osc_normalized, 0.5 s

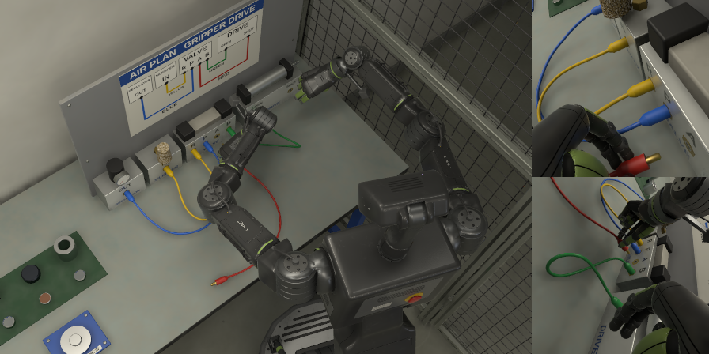R 666 -55 146, 38 8 -92, -26 96 -3, 30, tips 15 24 125, 24 69 125, 6 70 125, -10 40 66, -22 39 59. L 583 217 51, 33 -9 -94, 40 -89 23, 10, tips 15 -35 124, 23 -60 125, 6 -59 124, -10 -43 56, -22 -41 51. Base. Camera -433 546 1856, 44 -20 -88, -30 -95 6

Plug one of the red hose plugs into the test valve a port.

[0.000, 0.000, 0.000, 0.000, 0.000, 0.000, 0.38, 0.000, 0.000, 0.000, 0.000, 0.000, 0.000, 0.000, 0.000, 0.000, 0.000, 0.000, 0.000, 0.000, 0.000, 0.000, 0.140, 0.029, 0.037, -0.030, 0.091, 0.028, 1.00, 0.000, 0.000, 0.000, 0.000, 0.000, 0.000, 0.000, 0.000, 0.000, 0.000, 0.000, 0.000, 0.000, 0.000, 0.000, 0.000, 0.000, 0.000]
